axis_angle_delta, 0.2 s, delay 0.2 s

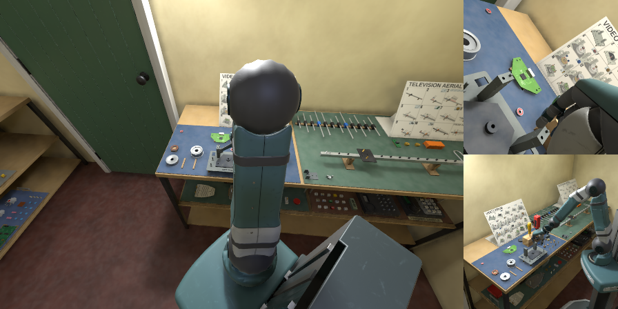R 403 -284 114, -3 -11 -99, 83 -55 3, 28, tips 15 17 125, 16 77 126, 6 43 74. Base. Head -43 49. Camera -3 120 735, 49 -45 -75, -68 -73 0

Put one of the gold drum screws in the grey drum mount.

position: -4.1 -1.9 1.5; rotation: -0.43 0.53 -0.73 3.6; gripper: 0.7; thumb: 0.0 1.5 -0.1; index: 0.0 -1.5 -0.1; middle: 0.0 0.0 0.0
base: 0.0 0.0 0.0
